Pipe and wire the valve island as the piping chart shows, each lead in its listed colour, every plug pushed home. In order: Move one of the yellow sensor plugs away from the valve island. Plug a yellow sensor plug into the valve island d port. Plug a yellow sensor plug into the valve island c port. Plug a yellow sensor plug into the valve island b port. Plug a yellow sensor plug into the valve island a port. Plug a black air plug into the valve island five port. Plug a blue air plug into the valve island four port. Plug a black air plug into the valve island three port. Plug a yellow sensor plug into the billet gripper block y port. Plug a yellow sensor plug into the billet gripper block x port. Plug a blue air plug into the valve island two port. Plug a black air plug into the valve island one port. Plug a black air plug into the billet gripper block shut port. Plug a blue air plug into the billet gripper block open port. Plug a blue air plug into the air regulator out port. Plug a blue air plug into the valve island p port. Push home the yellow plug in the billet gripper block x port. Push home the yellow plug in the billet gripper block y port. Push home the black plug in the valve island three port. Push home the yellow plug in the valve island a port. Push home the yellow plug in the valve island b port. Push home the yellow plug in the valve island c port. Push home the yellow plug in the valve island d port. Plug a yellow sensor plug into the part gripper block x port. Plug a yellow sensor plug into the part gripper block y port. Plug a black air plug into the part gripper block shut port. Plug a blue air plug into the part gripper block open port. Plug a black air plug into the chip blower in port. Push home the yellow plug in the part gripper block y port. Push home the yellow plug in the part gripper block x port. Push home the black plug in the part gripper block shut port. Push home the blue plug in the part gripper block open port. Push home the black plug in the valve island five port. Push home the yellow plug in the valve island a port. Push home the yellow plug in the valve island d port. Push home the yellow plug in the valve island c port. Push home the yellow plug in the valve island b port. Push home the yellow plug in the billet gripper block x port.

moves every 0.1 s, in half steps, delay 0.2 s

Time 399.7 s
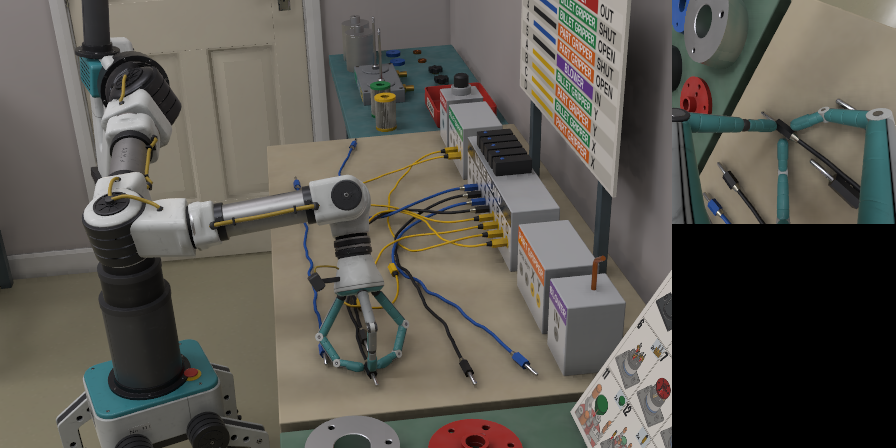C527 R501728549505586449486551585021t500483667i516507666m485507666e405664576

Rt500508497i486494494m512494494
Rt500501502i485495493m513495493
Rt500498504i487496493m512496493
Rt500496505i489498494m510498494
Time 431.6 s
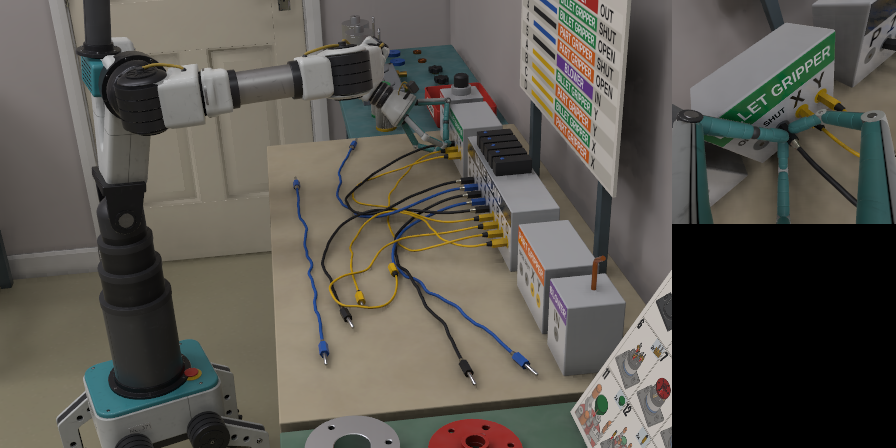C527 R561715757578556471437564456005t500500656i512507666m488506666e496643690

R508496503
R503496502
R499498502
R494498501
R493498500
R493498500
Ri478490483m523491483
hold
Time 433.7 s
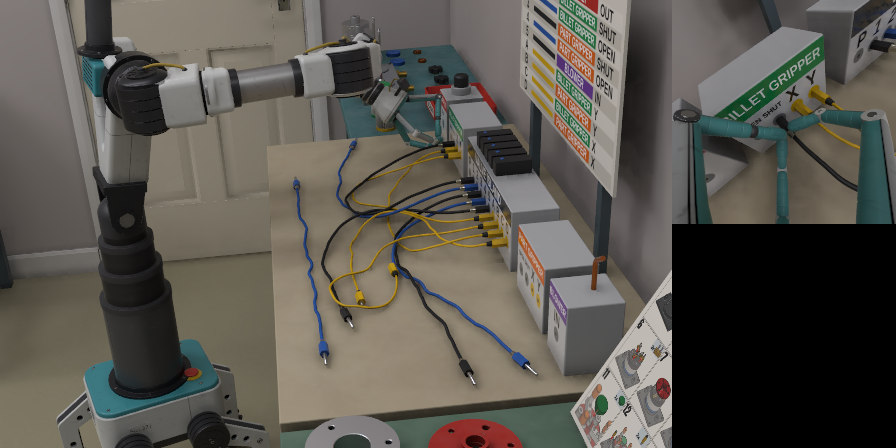C527 R555712758578556471437564456007t500497658i513505667m487504667e496641690

R467468502t500491506i503503500m498503500
hold
Rt500498502
hold
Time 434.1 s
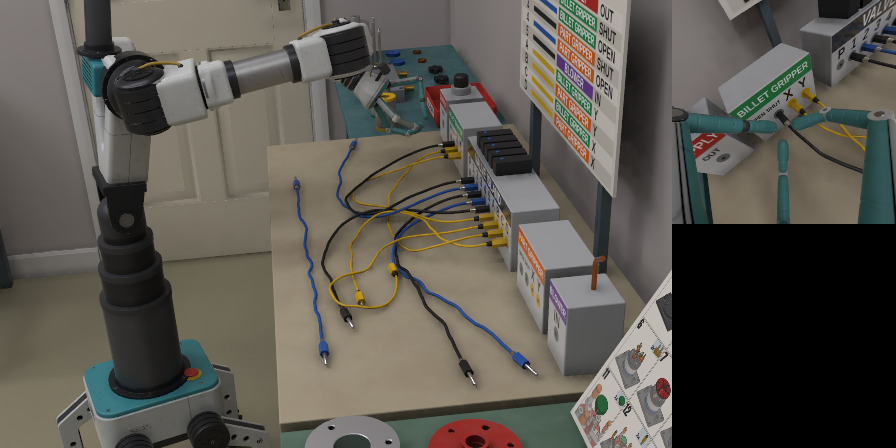C527 R546703759578556471438564456025t500483665i517509667m483509668e494632692

hold
R493498503502496501500t500498500i501501500m499501500
R487500506502492504500
R476502510506484506500
R467504514506478509500
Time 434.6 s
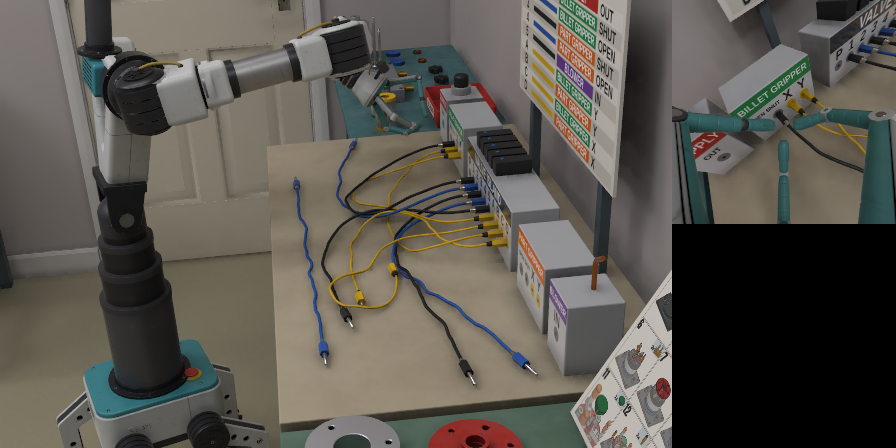C527 R545702759578556471437564456027t500480667i518510667m482510668e494632692

R456508519509470511500
R449510522510466514500
R446512524511462517500
R446512524511462517500
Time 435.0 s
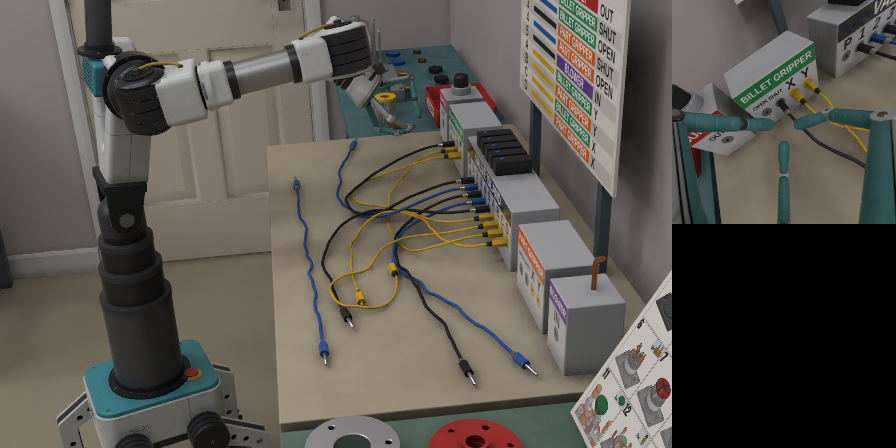C527 R540704762578560482440563451029t500479667i518511667m482510668e495631687

R444510523512462518500
R444510523513462516500
R444510523511462517500
R446512524509460518500
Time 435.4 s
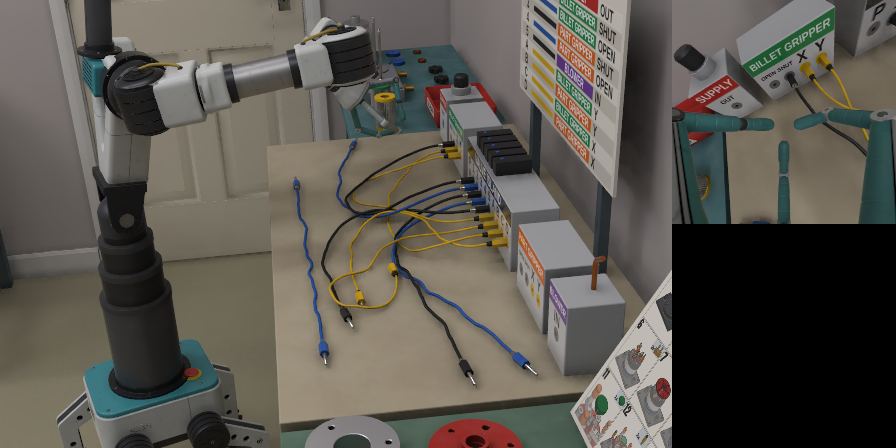C527 R531707768573568504446561442030t500479667i518511667m482511668e497632677

R446514524507460519500e501510445
R446514524507462519500
R444514523504462519500
R444516523501462520500
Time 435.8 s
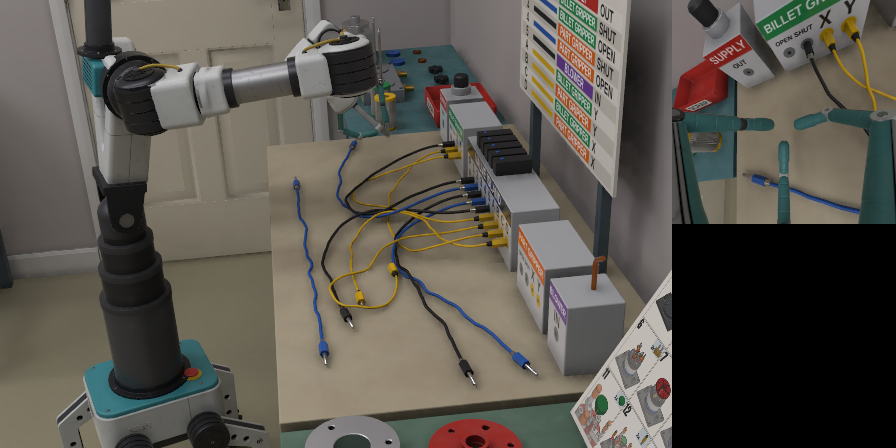C527 R520710773562575524454559434030t500479667i519511667m482511668e497634668

R446516524501460520500
R446516524501460520500
R446518524501462520500
R447518522501462520500
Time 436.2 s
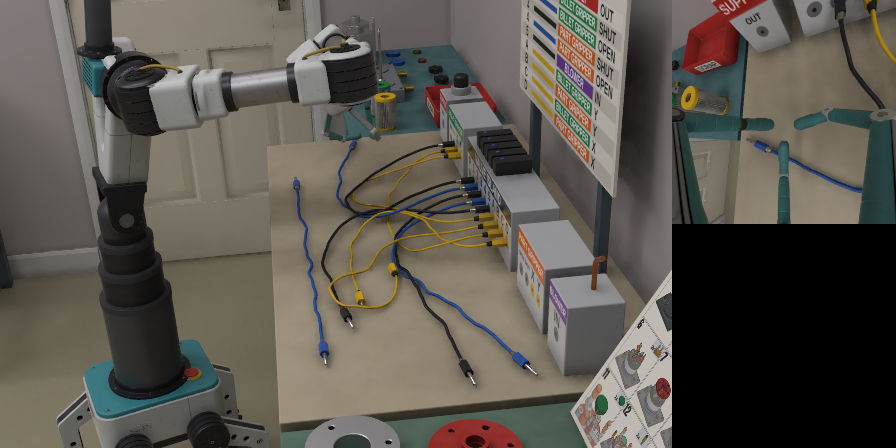C527 R509714778546581537464555425030t500479667i519511667m482511668e497636662

R449516522502466518500
R458512520503470517500e499522490
R468508515501476513500
R476506510501484510500
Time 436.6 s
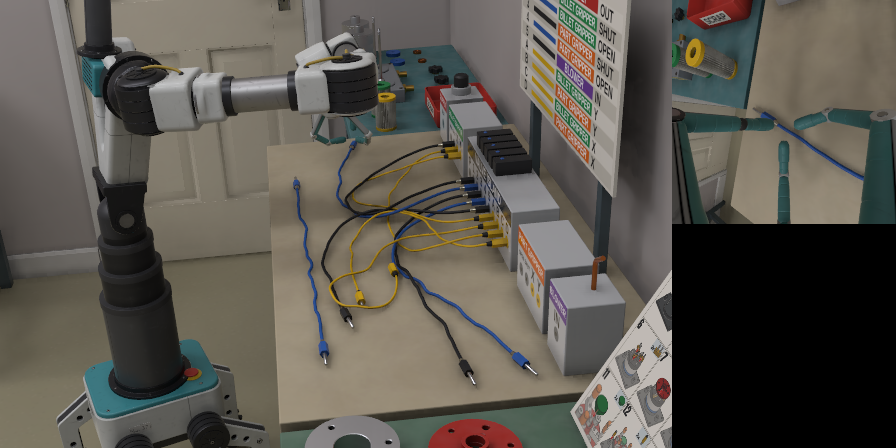C527 R499717783527585546476552418030t500479667i519511667m482511668e497640659

hold
R491500503501496503500
hold
hold
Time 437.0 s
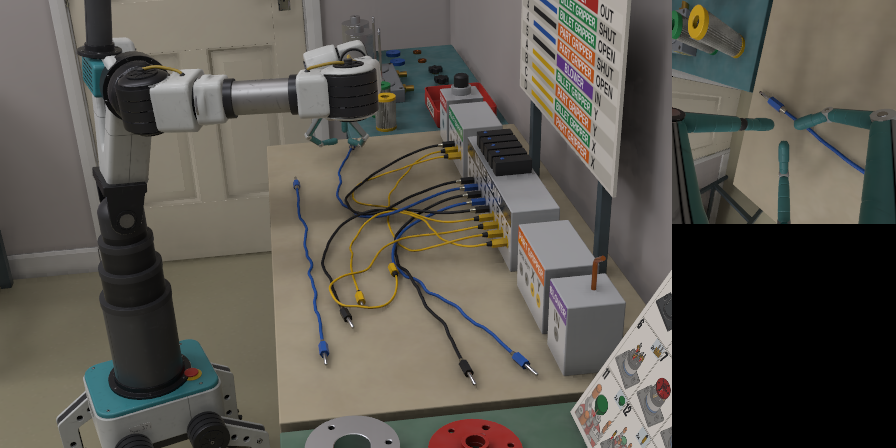C527 R493719785516586549481551416030t500479667i519511667m482511668e497642659

hold
R503502509
R508508520
R515516539
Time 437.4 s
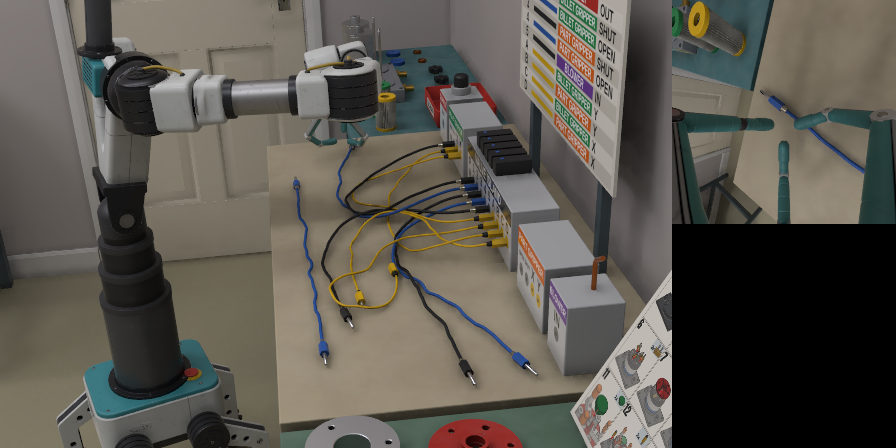C527 R493719785515586549482551416030t500479667i519511667m482511668e497642659

R520522552
R522528553
R520532545t500502500i498499500m502499500
R512532529t500503499i497498499m504498499
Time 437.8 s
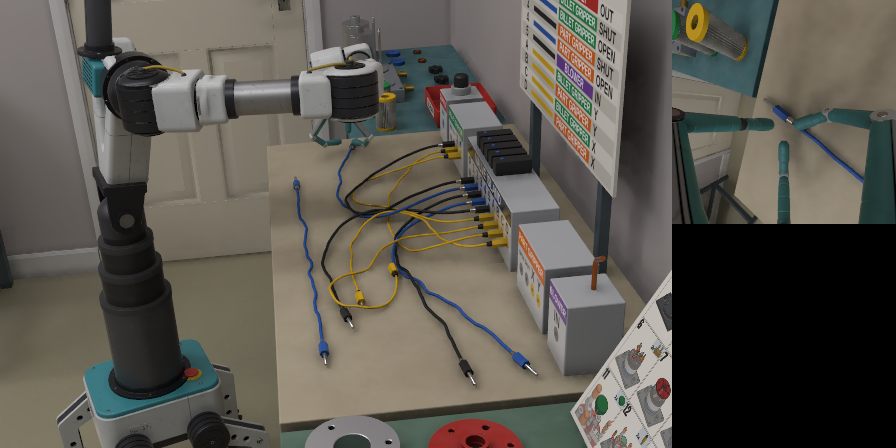C527 R496722792515586549482551416030t500479667i519511667m482511668e498644664

R504528515t500502500i498499500m502499500
R498522506
R499514502
R497510501m499501501
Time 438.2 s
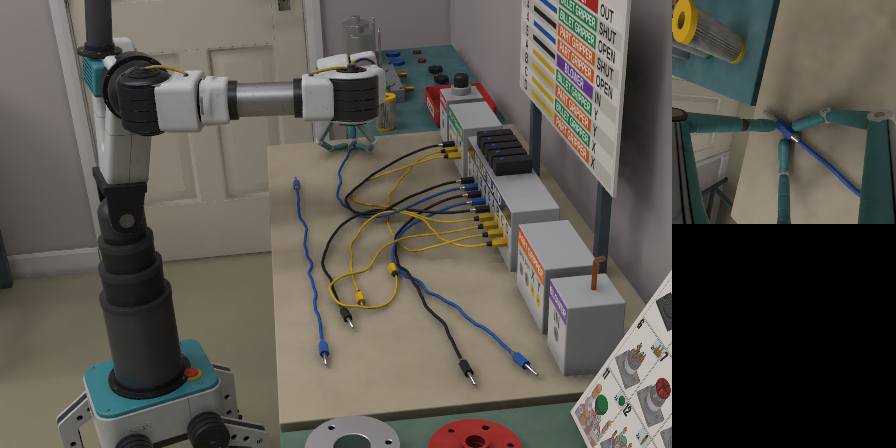C527 R499728797515586549482551416024t500481667i516509667m484509667e498648670

Ri501501501
Rt500502500i498500501m502500501
Rt500505501i496499502m503499502
hold
Rt500502499i498501500m502501500
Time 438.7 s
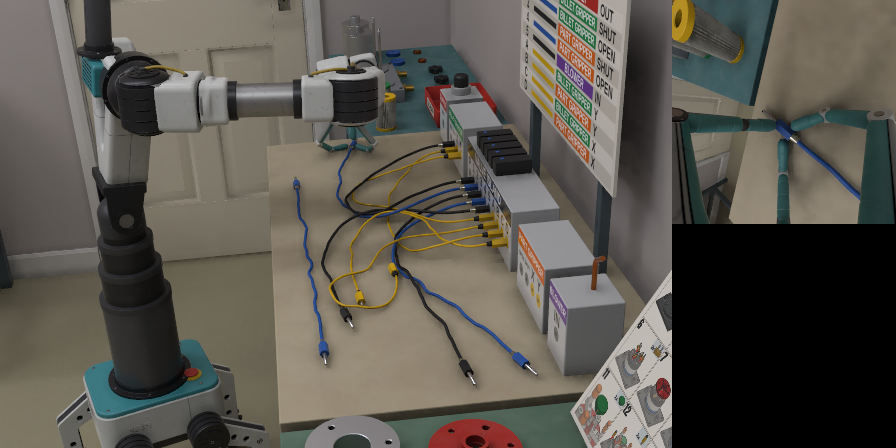C527 R498728797515586549482551416023t500482667i516508666m485507666e498649670

Rt500503497i497500498m504500498
hold
Rt500506497i494498498m506498498
Rt500506498i493498499m506498499
Rt500506498m506498499
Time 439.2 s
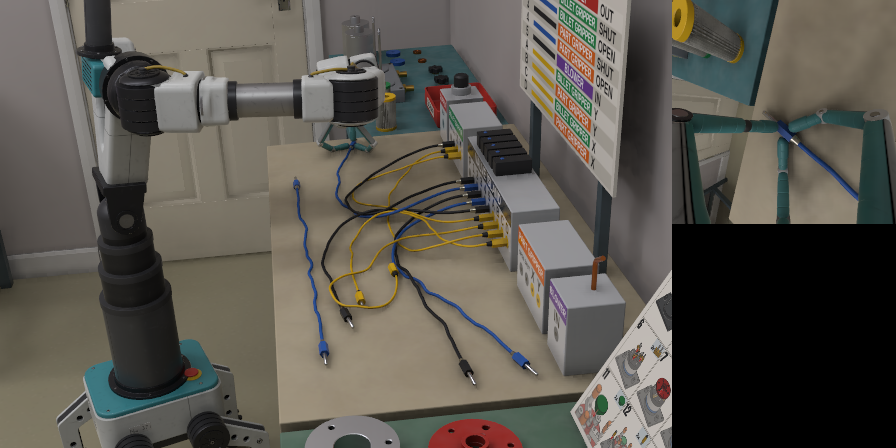C527 R498728797515586549482551416016t500485666i513506665m488505665e498649671

R498502499t500507497i492497498m507498498
R498498499i492497497m508497497
R498494499
R498488499t500508496i491496496m509497496
R498480499i489495495m510496495
R497474501t500508496i488494494m511495494
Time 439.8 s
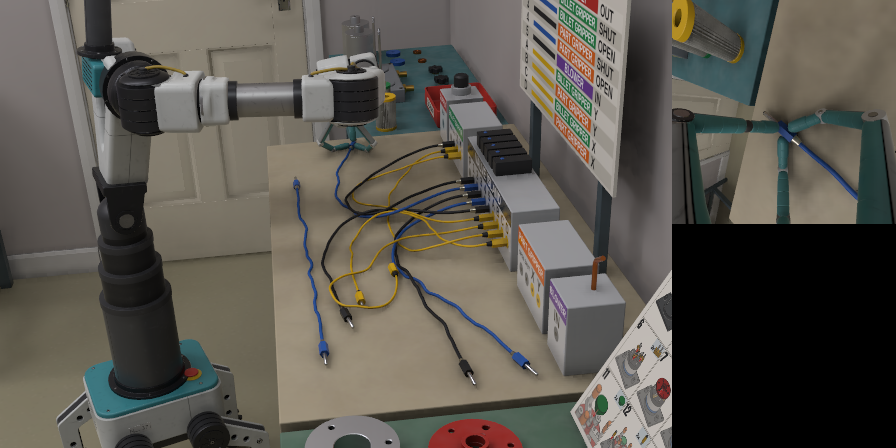C527 R498728797515586549482551416014t500486667i513506666m488505666e498649671

R497468501t500508495i487494492m512494493
R497464501i486493492m513494493e499480497
R497466501
R496474502t500509495i485492491m514493492
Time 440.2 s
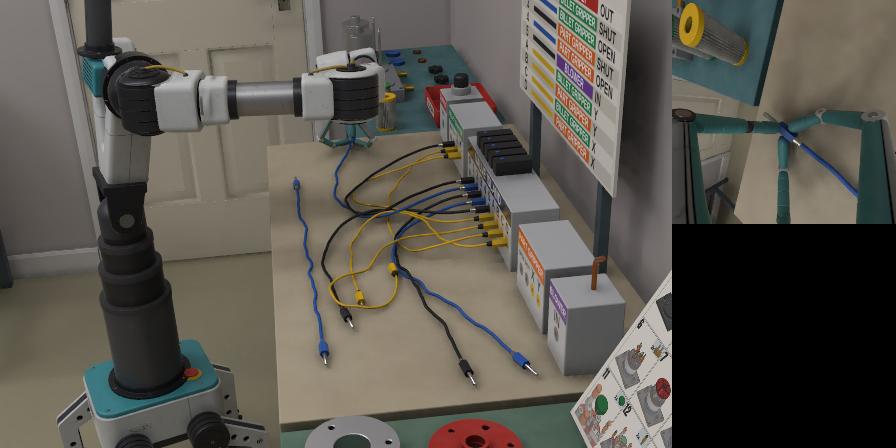C527 R499725797516586549482551416013t500488666i513506666m488506666e498647670

R496486502i484492490m515493491
Rt500510494i483492489m516492490
hold
Rt500511494i482491488m517491489
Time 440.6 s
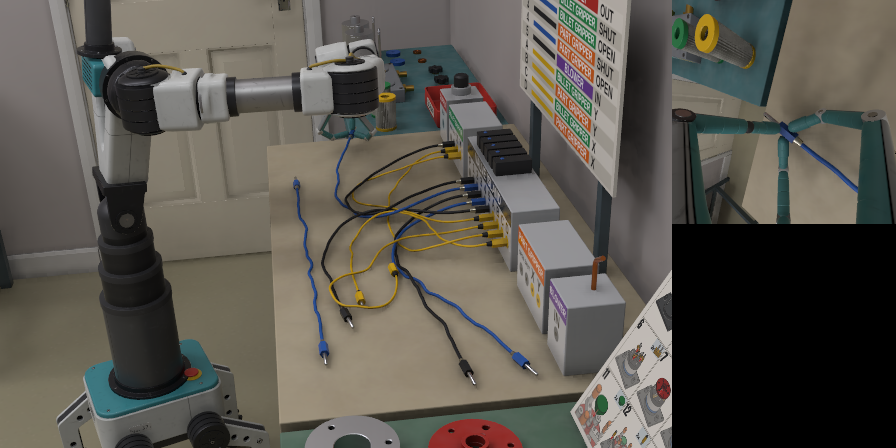C527 R499720797516586549482551416013t500488666i513506666m488506666e498644670

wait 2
R499496497500504500500
R504494493501508498500
R513490487502516497500
R521486480504522498500t500510495m518492489
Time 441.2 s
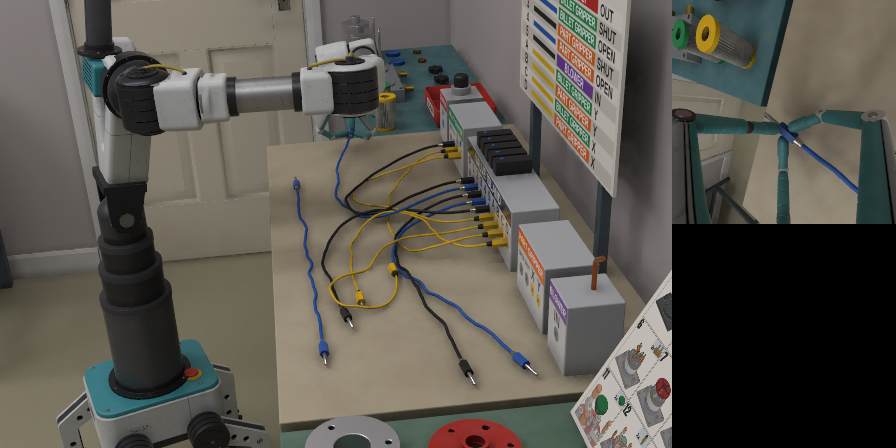C527 R499720797516586549482551416012t500489665i513506666m488505666e498644670

R527482475504530498500
R532480471504536498500
R534478470505540496500
R534480470505542496500t500509496i481492488m518493489
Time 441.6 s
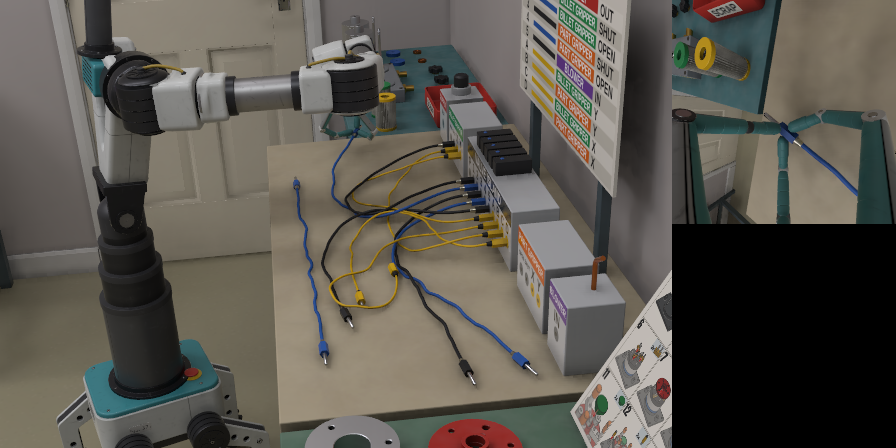C527 R503718793522585548472553420012t500489665i513506666m489505666e498642667

R536480468505542496500
R536480468503540495500e498482492
R534480470502540494500t500508496i482492489m517493489e499480497
R533484472500538493500e499480509
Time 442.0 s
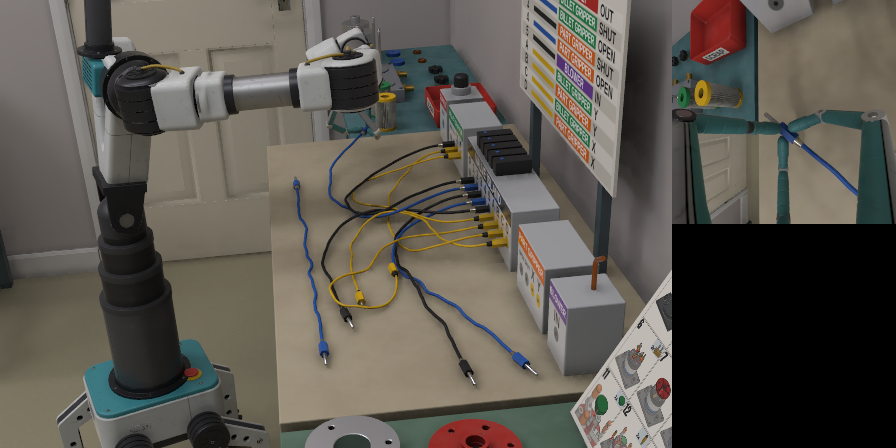C527 R511715788535583544455556431012t500489666i513506666m489505666e497639664

R534490475494536491500
R536496476488536489500t500507497i483493489m517494489
R534498477482534491500
R533502479479534488500
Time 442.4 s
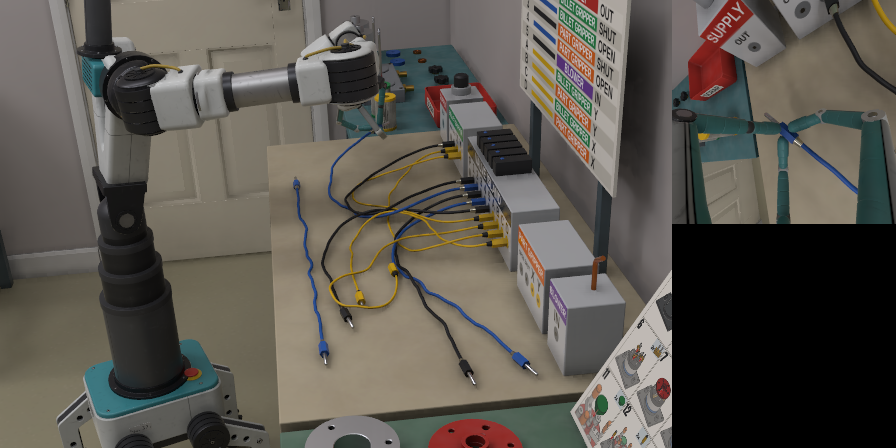C527 R518712782547581535442559443012t500489666i512506666m489505666e497636665

R536504478477532487500m517495490
R536504478476532486500t500506497i483494489
R536504478476532486500
R535502480477532487500
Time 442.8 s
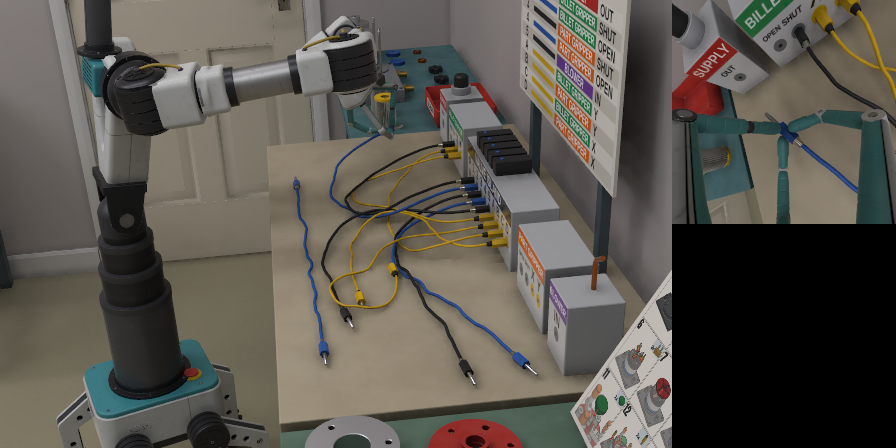C527 R526713776558580516435556449012t500489666i513506666m489505666e497633675

R533504479477532487500
R533504479477532487500
R532506481476532489500t500505498
R534506482479530488500
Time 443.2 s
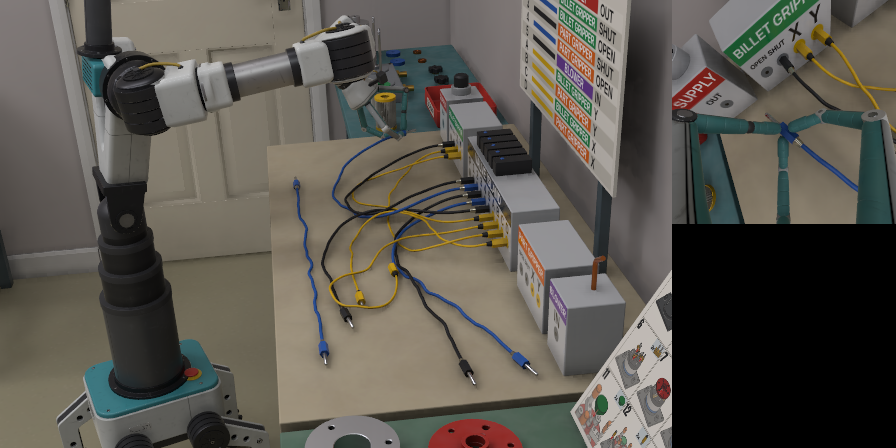C527 R533713770564576493430555454012t500489666i513506666m489505666e496632686

R539508485481526489500
R541510486485522490500
R539514492490514493500
R534514496493508496500
